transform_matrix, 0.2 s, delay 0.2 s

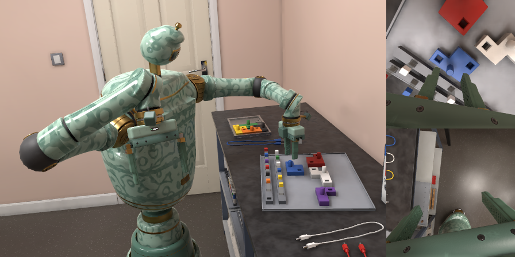R 367 -422 301, 23 -20 -95, -62 -78 1, 110. L 471 272 77, -1 -1 -100, 74 -67 0, 40. Base. Camera 887 -1104 702, -49 80 -33, 86 49 -9
right matrix: 0.749 -0.620 0.235 0.367 -0.588 -0.785 -0.195 -0.422 0.306 0.008 -0.952 0.301; gripper: 0.110
left matrix: 0.670 0.742 -0.008 0.471 0.742 -0.670 -0.008 0.272 -0.011 -0.001 -1.000 0.077; gripper: 0.040
base: 0.000 0.000 0.000

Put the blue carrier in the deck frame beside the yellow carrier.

right matrix: 0.749 -0.620 0.235 0.368 -0.588 -0.785 -0.196 -0.422 0.305 0.008 -0.952 0.300
left matrix: 0.670 0.742 -0.007 0.471 0.742 -0.670 -0.008 0.272 -0.011 0.000 -1.000 0.040
